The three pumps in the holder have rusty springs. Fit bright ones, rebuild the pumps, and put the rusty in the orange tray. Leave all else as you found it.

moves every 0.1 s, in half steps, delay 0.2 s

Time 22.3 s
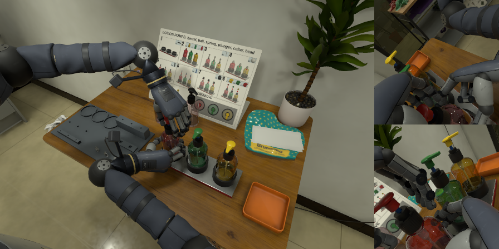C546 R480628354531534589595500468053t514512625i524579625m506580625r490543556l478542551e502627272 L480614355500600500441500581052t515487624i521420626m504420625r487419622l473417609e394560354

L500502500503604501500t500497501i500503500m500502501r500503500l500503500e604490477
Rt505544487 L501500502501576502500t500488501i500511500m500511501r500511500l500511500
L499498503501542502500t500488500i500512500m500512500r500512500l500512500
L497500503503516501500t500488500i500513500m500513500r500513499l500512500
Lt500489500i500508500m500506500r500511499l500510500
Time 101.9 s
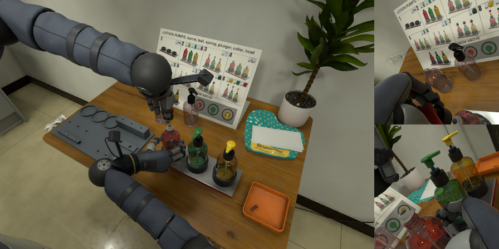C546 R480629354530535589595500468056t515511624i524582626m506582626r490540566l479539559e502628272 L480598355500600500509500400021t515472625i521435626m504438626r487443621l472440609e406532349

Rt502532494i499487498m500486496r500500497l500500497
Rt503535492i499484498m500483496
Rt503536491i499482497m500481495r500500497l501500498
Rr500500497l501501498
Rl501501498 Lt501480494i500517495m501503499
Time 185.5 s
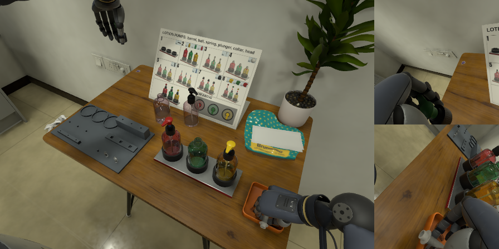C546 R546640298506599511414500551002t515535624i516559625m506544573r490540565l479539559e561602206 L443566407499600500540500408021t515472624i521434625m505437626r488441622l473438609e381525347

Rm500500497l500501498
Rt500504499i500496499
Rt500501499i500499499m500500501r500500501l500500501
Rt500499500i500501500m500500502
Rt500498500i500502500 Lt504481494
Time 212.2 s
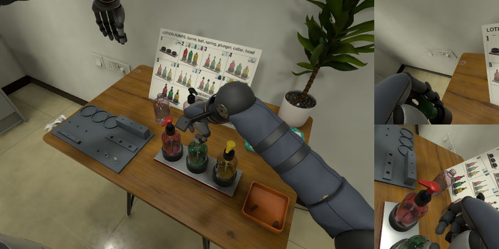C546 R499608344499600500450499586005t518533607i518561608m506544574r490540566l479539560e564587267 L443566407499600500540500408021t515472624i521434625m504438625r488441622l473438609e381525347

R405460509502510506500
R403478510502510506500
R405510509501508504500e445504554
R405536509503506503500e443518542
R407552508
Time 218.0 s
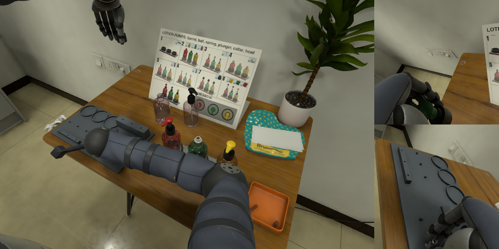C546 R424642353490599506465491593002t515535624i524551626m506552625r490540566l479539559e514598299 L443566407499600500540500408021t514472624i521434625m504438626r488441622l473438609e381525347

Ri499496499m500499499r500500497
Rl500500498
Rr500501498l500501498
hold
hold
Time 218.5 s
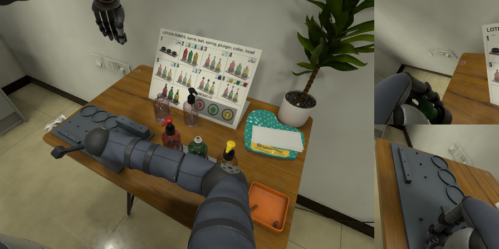C546 R424642353490599505465491593000t515537624i524552626m506553624r490540561l479539556e514598299 L443566407499600500540500408021t515472624i521434625m504438626r488441622l473438609e381525347

R500498500r499501498l500501499
R500494500
R500486500
R502480499
R504468499
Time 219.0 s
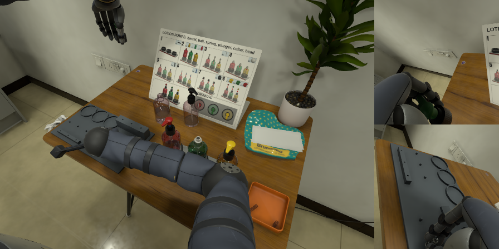C546 R424641353490599505465491593000t515537624i524552626m506553624r490541559l478541554e514598299 L443566407499600500540500408021t515472624i521434625m504438626r488441622l473438609e381525347

R511456496497502499500
R531446491493504498500e527470509
R551444483491504499500e544466505
R572442476489506498500m500499500e561464497
R585444471484508497500t502506498i499495498r500501499l501500499
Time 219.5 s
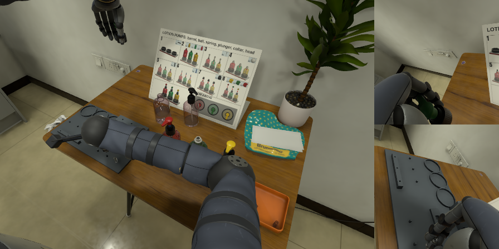C546 R428630351491600503466494594000t515537624i524552626m506553624r490541559l478541554e517594301 L442566407499600500540500408021t515472624i521434625m504438625r488441622l473438609e381525347

R592444471482508496500t502507498m500498500
R592446471482508496500i498495498m500498499r500501498l500501498
R591446469482506496500t501507498m500497499r500501498
R591446469483506495500i498495498
R593446470482508496500
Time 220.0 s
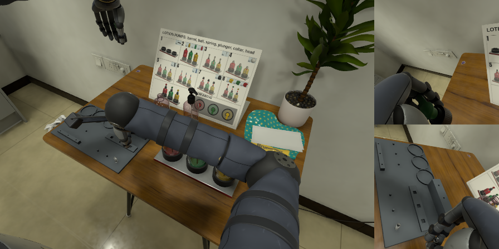C546 R451615343493599490473508596000t515538624i524551626m506553625r490542557l478542552e534585298 L443566407499600500540500408021t515472624i521434625m504438625r488441622l473438609e381525347

R594450476482508496500
R597462490477510496500e551464471
R598476507472512493500
R603490524468516493500
R603500537465516491500
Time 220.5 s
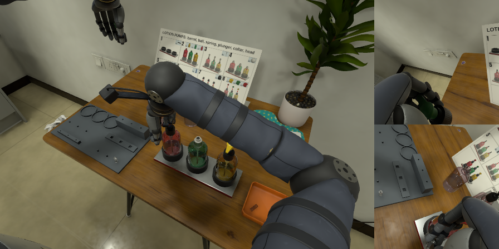C546 R476603337494596473481526595000t515538624i524551625m506553625r490543556l478542551e550577290 L443566407499600500540500408021t515472624i521434625m504438625r488441622l473438609e381525347

R600506540466516493500 Lt504481494m501504498
R592506537468514493500
R569504526476512494500
R542502517486508497500
R519502506493502498500
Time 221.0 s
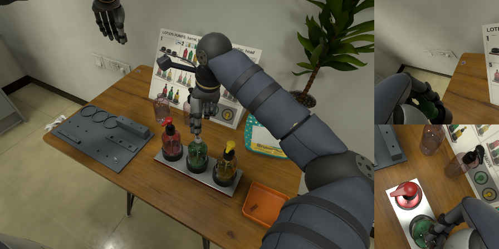C546 R502603345494584446496554584000t515538624i524551625m506553625r490543556l478542551e554571288 L443566407499600500540500408021t516472624i521434625m504438625r488441622l473438609e381525347

Rt501504499i499496499m500499499
Rr500500501l501499501
hold
Rr500500502 Lt501481495m500503499
R496502501
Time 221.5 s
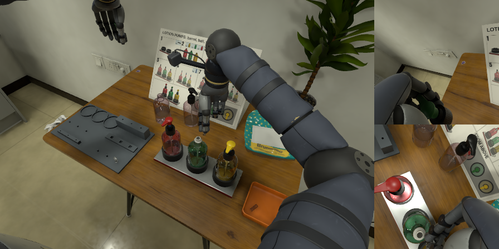C546 R506603346494581442499558582000t515538624i524551626m506553624r490543557l478541552e553570289 L443566407499600500540500408021t516472624i521434625m504438625r488441622l473438609e381525347

R492504501
R487508498
R482510498
R485510499
R490506502
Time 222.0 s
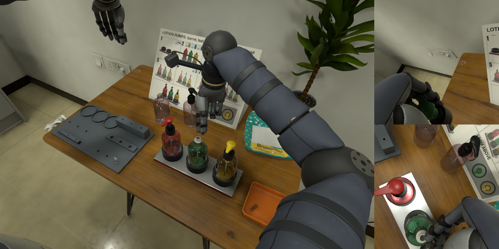C546 R504604346494581442498558582000t514537624i524551626m506553624r490543558l479541552e552570290 L443566407499600500540500408021t515472625i521434625m504438625r488441622l473438609e381525347

R496506499
R500508500
R500508500
R501504502
R499502503
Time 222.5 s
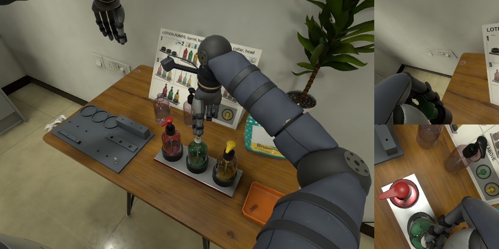C546 R502607346494581442499558582000t514537624i524551626m506553624r490543558l479541552e551572290 L443566407499600500540500408021t515472625i521434625m504438625r488441622l473438609e381525347

R499502504502502499500
R500500500517502500500
R501496496530500500500
R502494489539500501500
R502494487541500502500
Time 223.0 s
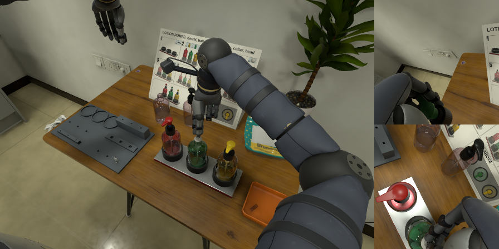C546 R502607347494586449499551586000t514537624i524551626m506553624r490543558l479541552e552572289 L442566407499600500540500408021t515472625i521434625m504438625r488441622l473438609e381525347

R502498487543500501500e542510446
R500500487541500502500
R499500485539500501500
R501502485537500501500
R502502487530500502500
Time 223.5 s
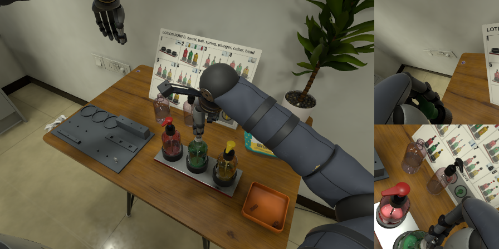C546 R502607345493599485499515599000t514537624i524551626m506553624r490543558l479541552e563576276 L443566407499600500540500408021t515472625i521434625m504438625r488441622l473438609e381525347

R500502489522500501500
R499500496511500500500
hold
hold
hold
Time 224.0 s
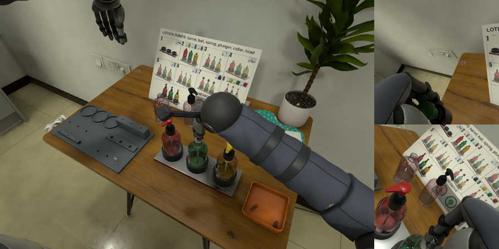C546 R502607343493600505499495600000t514538624i524550626m506553624r490543558l479541552e567580266 L443566407499600500540500408021t515472625i521434625m504438625r488441622l473438609e381525347

hold
hold
Rt501505499r500499500l500500501
Rt501502499i500501499m500501500r500499501
Rt501496500i501508500m500507501r500498503l500499502
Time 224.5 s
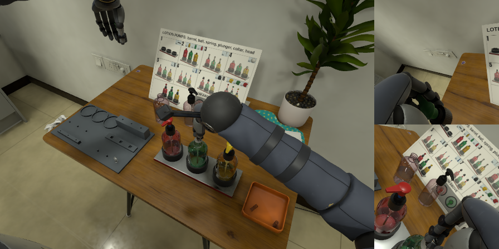C546 R502607343493600505499495600000t514538624i524550626m506554624r490543558l479541552e567580266 L443566407499600500540500408021t515472625i521434625m504438625r488441622l473438609e381525347

Rt501492501i501515501m500510501r500499503l501498505
Rt500491501i501513500m500509500r500497504l500499504
Rt500495501i499507500m500505500r500498503l500500503
Rt500498500r500500502l500500502
Rr500501502
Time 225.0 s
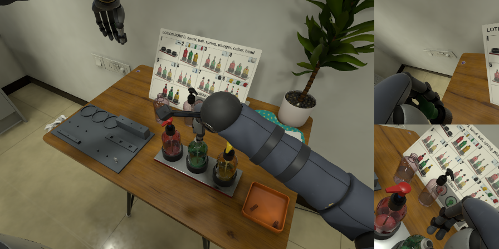C546 R502607343493600505499495600019t515530625i525564626m507564625r490539563l478539557e567580266 L443566407499600500540500408021t515472625i521434625m504438625r488441622l473438609e381525347

Rt500497500i500502500m500503500
R499494498t500490500i500510500m500510500l500500501
R499488498r500501501
R500490500e489522504
Rr500500501e476552504
Re471566502
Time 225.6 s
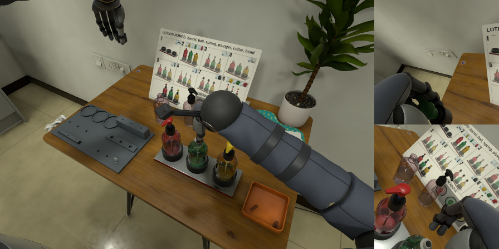C546 R502606343493600505499495600036t515522625i524572626m507573625r490540565l478539559e567579267 L443566407499600500540500408021t515472625i521434625m504438625r488441622l473438609e381525347

R500500500e467568502
Re461566504
Re455566504
Re449564506
Re445562507
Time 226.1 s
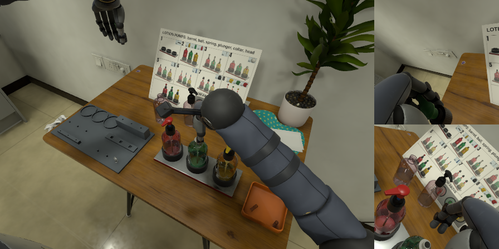C546 R502605343492600505499495600040t515520625i524575626m507575625r490540566l478539560e559595267 L443566407499600500540500408021t515472625i521434625m504438625r488441622l473438609e381525347

R503490503502504499500t500492500i500507500m500507500e461538510
R505470507503512501500t500484500i500516500m500516500e485502518
R509454514508524504500t500485500
R513448523512538509500
R516454526516548513500
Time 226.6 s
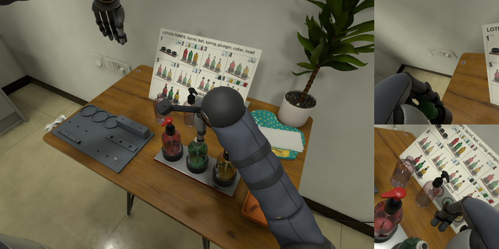C546 R503603344492599506503494600055t515512625i524582626m507582625r490540566l478539560e549606270 L443566407499600500540500408021t515472625i521434625m504438625r488441622l473438609e381525347

R515466522520554514500
R511480513523556515500 L504502494
R504492505523556517500 L513504484500502500500
R501504497527556520500 L530510466500506500500
R498512494528554519500 L550518445500508500500t502480494m501502500
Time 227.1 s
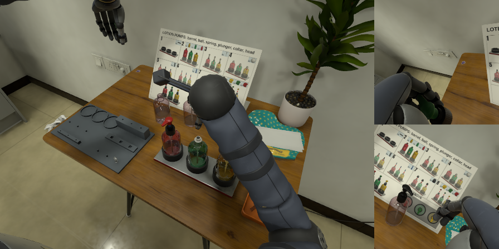C546 R506592350487596526546482587072t515503625i524590626m507590625r490540566l478539560e544606276 L443566407499600500540500408021t515472625i521434625m504438625r488441622l473438609e381525347

R493520488530552519500e453550481 L564524430500510500500
R492528484530552519500 L570526423500512500500
R490534478533552520500 L571528421500514500500e539496501
R487540475535550519500 L573528420499512498500e545494501
R483546472534550517500 L573528420499512498500e551498500
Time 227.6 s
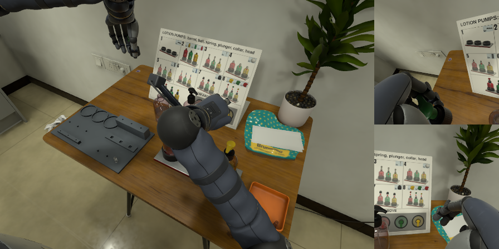C546 R506596349491583556584477548072t515503625i524590626m507590625r490540566l478539560e533618272 L456571392499600500533500405021t515472625i521434625m505437626r488441622l473438609e386525348

R480554469536550517500 L573528420498514501500e555502499
R476562464538550516500 L571528421498514501500e561504497
R474570458540548515500e418550426 L571528421500512500500t503481494m500503498e564504496
R471576455538546512500e398550407 L571528421500512500500e569506492
R468580452538544510500e395536406 L570528419500512500500e571508489
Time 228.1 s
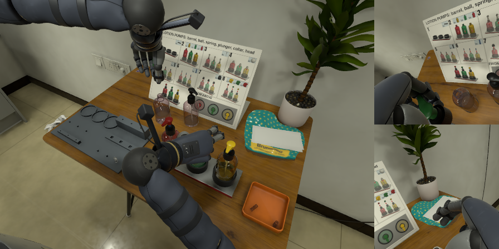C546 R501608342511560580599485498072t515503625i524590626m507590625r490540566l478539560e519630260 L475579371499600500521500402021t515472625i521434625m505437626r488441622l473438609e400525347

R472568457532536507500e416520426 L568532424499512498500e570512487
R481548471523524504500 L561540435497508499500e567518486
R493528486511514502500 L554546449498506501500e561522486
L545550460e553524487
R499502498 L532544471e540528492
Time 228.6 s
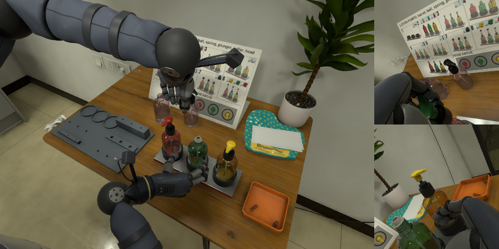C546 R495625332536536586592499462072t515503625i524590626m507590625r490540566l478539560e497638240 L493587350500600500511500401021t515472625i521434625m505437625r488441622l473438609e419528344

L520530480e525528497
L509516490e513524502
L503508497e504510501
hold
hold
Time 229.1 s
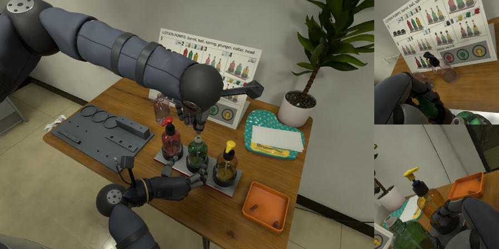C546 R495626331538535586591500459072t515503625i524590626m507590625r490540566l478539560e496638240 L501597343499600500510500400021t515472625i521434625m505437625r488441622l473438609e428534342

hold
hold
R502500506
R505502509
R509504518501502502500
R511504526500504500500
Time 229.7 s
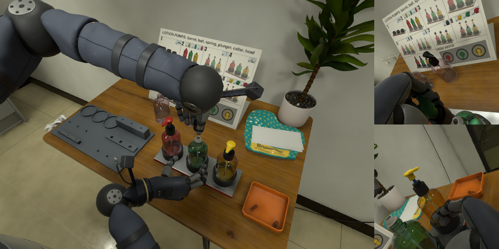C546 R495626331538535586591500459072t515503625i524590626m507590625r490540566l478539560e496638240 L501597343499600500510500400021t515472625i521434625m505437625r488441622l473438609e428534342

R514504531500506500500
R516506532500508500500e507492536
R515506531500508500500e518490544
R514504527500508500500e514490538 Lt504481494
R511504519e508494527
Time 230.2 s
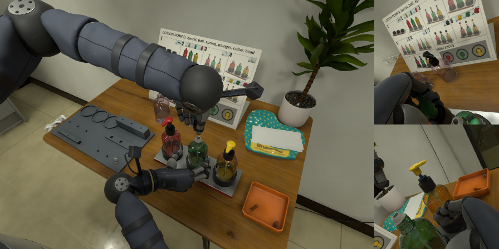C546 R498628338542534584589500455072t515503625i524590626m507590625r490540566l478539560e496637246 L501597343499600500510500400021t515472625i521434625m505437625r488441622l473438609e428534342

R507502512500502500500e509496518
R502500506500502500500e509498512 L499498498
hold
hold
Rt500504500i500497500m500496500
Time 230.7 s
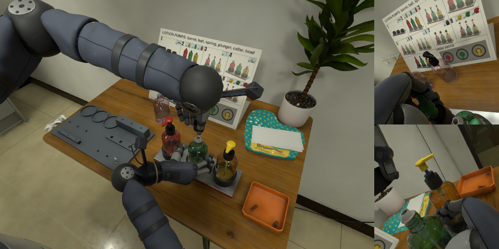C546 R501628343546534582587500451072t515503625i524590626m507590625r490540566l478539560e499635253 L501597343499600500510500400021t516472625i521434625m505438625r488441622l473438609e428534342

Rt500511500i500489500m500488500
Rt500511500i500489500m500488500
Rt500511500i500489500m500488500
Rt500499500i500500499m500499500
Rt501513499i499496499m499494498r500500498l501500499
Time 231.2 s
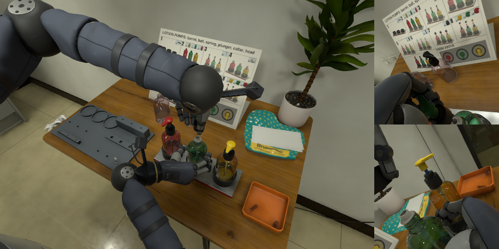C546 R501628343546534582587500451057t515510625i524582626m507582625r490540566l478539560e499635253 L501597343499600500510500400021t516472625i521434625m505438625r488441622l473438609e428534342

Rt502527496i499490499m499489497r500500497l501500497
Rt503536492i499484498m499483495r500500497
Rr500500497l501500497
Rt502535491i498481497m500480495r500500497
Rr500500497l500500498
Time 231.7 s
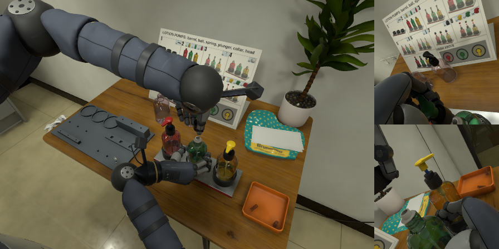C546 R501628343546534582587500451053t516512625i524580625m506581625r490540564l479539557e499635253 L501597343499600500510500400021t516472625i521434625m505438625r488441622l473438609e428534342

Rr500500497l500500498 Lt502481494m500502500
hold
Rr500501497l500501498
hold
L500500500
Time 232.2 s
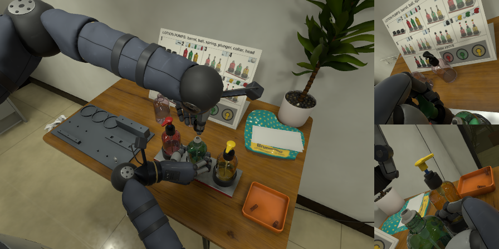C546 R501628343546534582587500451053t516512624i524580625m506581625r491540559l479539554e499635253 L501597343499600500510500400021t516472625i521434625m504437626r488441622l473438609e428534342

Rr499501499l500501498 L500504500501500496500
L498512501502500493500
L494520500502500487500
Rt501535491r500501499 L494526500502500482500
L492530501501500480500
